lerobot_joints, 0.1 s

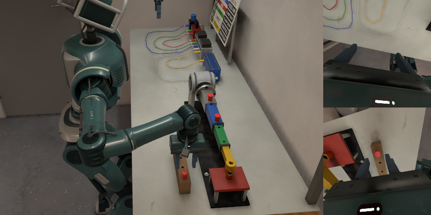R joints 109 91 -103 111 -88 96 -69, 353 -453 128, 0 0 -100, -100 0 0, 46. L joints 9 129 0 93 130 -98 3, 334 471 345, 0 0 -100, 0 -100 0, 110. Torso joints 379. Base. Camera 194 -1242 943, 8 81 -58, 100 -9 0
{"right_j1.pos": 108.9, "right_j2.pos": 90.7, "right_j3.pos": -102.8, "right_j4.pos": 111.2, "right_j5.pos": -88.1, "right_j6.pos": 95.8, "right_j7.pos": -69.2, "right_grip.pos": 41, "left_j1.pos": 9.3, "left_j2.pos": 129.1, "left_j3.pos": 0.4, "left_j4.pos": 92.9, "left_j5.pos": 129.6, "left_j6.pos": -97.7, "left_j7.pos": 2.7, "left_grip.pos": 100, "t1.pos": 378.7, "forward.pos": 0.0, "left.pos": 0.0, "turn_left.pos": 0.0}

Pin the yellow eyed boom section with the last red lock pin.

{"right_j1.pos": 107.8, "right_j2.pos": 91.2, "right_j3.pos": -103.4, "right_j4.pos": 111.6, "right_j5.pos": -88.7, "right_j6.pos": 94.3, "right_j7.pos": -69.3, "right_grip.pos": 42, "left_j1.pos": 9.4, "left_j2.pos": 129.1, "left_j3.pos": 0.4, "left_j4.pos": 93.0, "left_j5.pos": 129.5, "left_j6.pos": -97.7, "left_j7.pos": 2.7, "left_grip.pos": 100, "t1.pos": 378.7, "forward.pos": 0.0, "left.pos": 0.0, "turn_left.pos": 0.0}
